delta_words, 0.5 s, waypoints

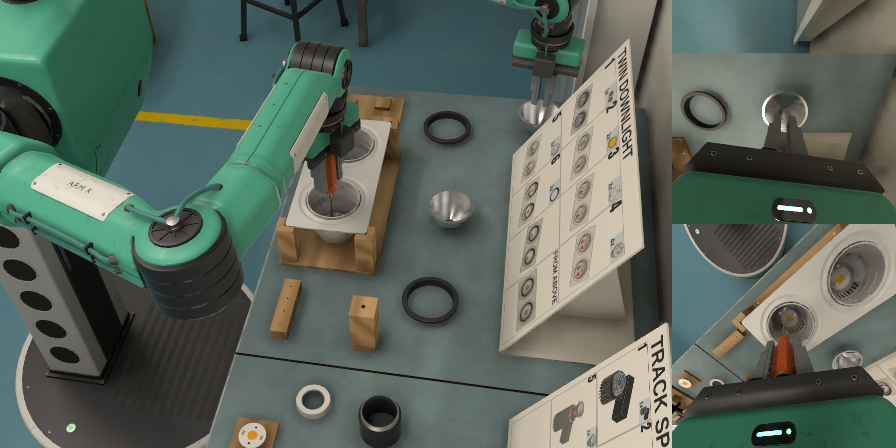R -70 921 930, -1 100 1, 64 -1 77, 25. L 300 987 1172, 0 100 0, 93 0 -36, 9. Base. Camera 1868, -5 74 67, 100 6 0

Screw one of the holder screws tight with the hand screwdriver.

R right 1 cw 3 close 25 L right 0 open 1 B500500500
